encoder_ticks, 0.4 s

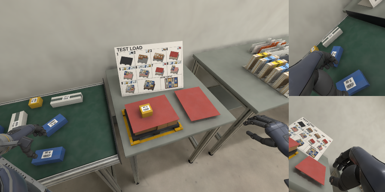R joints 82 11 -25 103 84 -85 -66, 431 -360 172, 64 30 -71, 64 30 71, 23, tips 15 28 125, 21 65 126, 4 65 125, -12 66 121, -28 67 110. L joints 70 12 -3 123 30 -107 -34, 288 451 124, 0 -1 -100, -96 -30 0, 76, tips 15 -1 124, 21 -92 125, 4 -93 125, -13 -92 122, -27 -94 108. Torso joints 581. Base. Camera 111 10 642, 68 8 -73, 12 -99 0
2979,2175,1765,3219,3005,1084,1300,23,15,28,125,21,65,126,4,65,125,-12,66,121,-28,67,110,2843,2189,2017,3446,2387,830,1667,76,15,-1,124,21,-92,125,4,-93,125,-13,-92,122,-27,-94,108,581,0,0,2048

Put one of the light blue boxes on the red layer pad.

2979,2175,1764,3219,3004,1085,1300,23,15,28,125,21,65,126,4,65,125,-12,66,121,-28,67,110,2874,2109,2047,3354,2391,953,1526,76,15,-1,124,21,-92,125,4,-93,125,-13,-93,122,-27,-94,108,581,0,0,2048
